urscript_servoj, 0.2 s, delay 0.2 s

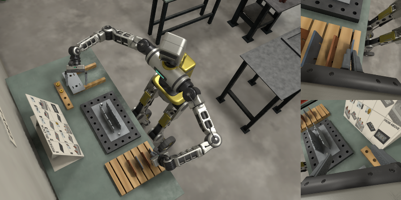R joints 53 71 -47 88 -64 63 -53, 518 -326 160, 42 65 -64, 84 -54 0, 108. L joints 42 74 -51 93 -63 79 -88, 390 316 50, -8 -63 -78, -99 12 0, 5. Torso joints 408. Base. Camera 909 611 1658, -40 -32 -86, -76 63 12
servoj([0.9273, 1.2374, -0.8170, 1.5292, -1.1116, 1.1019, -0.9223]) # right
rq_move(5) # right
servoj([0.7264, 1.2848, -0.8852, 1.6168, -1.1021, 1.3816, -1.5405]) # left
rq_move(244) # left
set_torso([0.408])
set_base([0.000, 0.000, 0.0000])

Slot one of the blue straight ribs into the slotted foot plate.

servoj([0.8266, 1.3229, -0.8219, 1.6706, -1.0603, 1.5014, -1.4275]) # left
rq_move(255) # left
set_base([0.000, 0.000, 0.0002])
